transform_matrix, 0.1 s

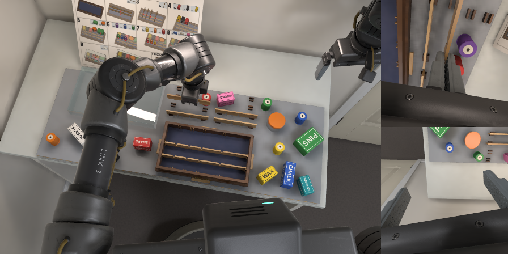R 513 -346 332, 0 0 -100, 0 100 0, 110. L 587 25 91, 1 0 -100, 96 -27 1, 3. Base. Camera 103 57 1113, 35 -2 -93, -8 -100 -1
right matrix: -1.000 0.000 -0.002 0.513 0.000 1.000 0.001 -0.346 0.002 0.001 -1.000 0.332; gripper: 0.110
left matrix: 0.268 0.963 0.008 0.587 0.963 -0.268 0.002 0.025 0.004 0.008 -1.000 0.091; gripper: 0.003
base: 0.000 0.000 0.000

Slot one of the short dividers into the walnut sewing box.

right matrix: -1.000 0.000 -0.001 0.513 0.000 1.000 0.001 -0.346 0.001 0.001 -1.000 0.332
left matrix: 0.352 0.936 -0.001 0.577 0.936 -0.352 0.003 0.029 0.002 -0.002 -1.000 0.099; gripper: 0.000
